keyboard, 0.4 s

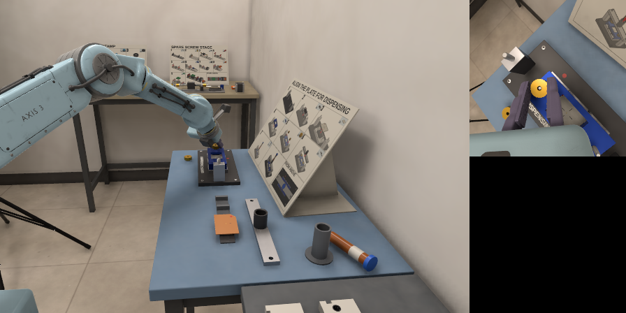R -45 374 992, 30 73 61, 90 1 -45, 24. Camera 436, 1 39 92, 100 -2 0

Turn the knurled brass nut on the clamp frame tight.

> a1 r1 s1 e6 x24
